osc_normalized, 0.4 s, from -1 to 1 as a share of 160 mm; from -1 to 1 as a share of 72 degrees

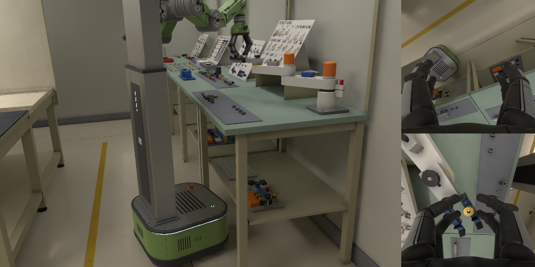R 389 -39 1027, -2 -8 -100, -98 19 0, 31, tips 18 -23 146, 18 23 147, -18 24 146, -18 -23 146. L 22 539 992, 0 0 -100, 68 73 0, 126, tips 18 74 147, 18 -74 147, -18 -74 147, -18 74 147. Base. Camera -643 -1604 1196, 42 85 -30, 89 -46 -4

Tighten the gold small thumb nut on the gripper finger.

[0.087, 0.026, 0.000, -0.001, 0.006, 0.704, 0.51, 0.000, 0.000, 0.000, 0.000, 0.000, 0.000, 0.000, 0.000, 0.000, 0.000, 0.000, 0.000, 0.000, 0.000, 0.000, 0.000, 0.000, 0.000, -1.00, 0.000, 0.000, 0.000, 0.000, 0.000, 0.000, 0.000, 0.000, 0.000, 0.000, 0.000, 0.000, 0.000, 0.000, 0.000]
